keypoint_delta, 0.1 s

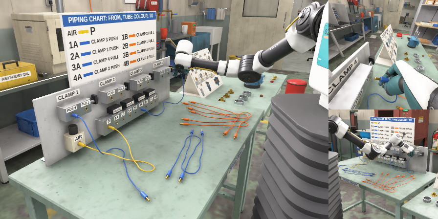R 60 353 1349, -42 86 28, 56 0 83, 0, tips 8 50 119, 18 42 121, 6 45 63, -10 43 56, -22 42 51. Base. Camera 528, 0 38 92, 100 -1 0

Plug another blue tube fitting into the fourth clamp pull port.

R506506494503502496503502496t508506498i501493496r500500500l501499501 B500500500
